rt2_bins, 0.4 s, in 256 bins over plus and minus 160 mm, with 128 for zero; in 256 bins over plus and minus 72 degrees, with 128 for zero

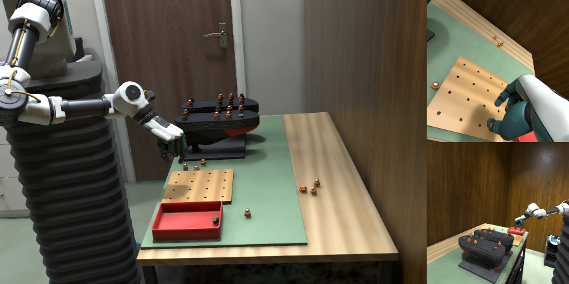R 323 -425 915, 0 -1 -100, 88 -48 0, 12, tips 15 28 125, 15 67 125, 6 43 74, -10 41 66, -21 39 59. Base. Camera 233 -1588 1439, 16 91 -38, 97 -21 -9

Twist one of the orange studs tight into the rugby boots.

0 166 192 139 128 128 181 224 128 128 128 128 128 128 128 128 128 128 128 128 128 128 128 128 128 128
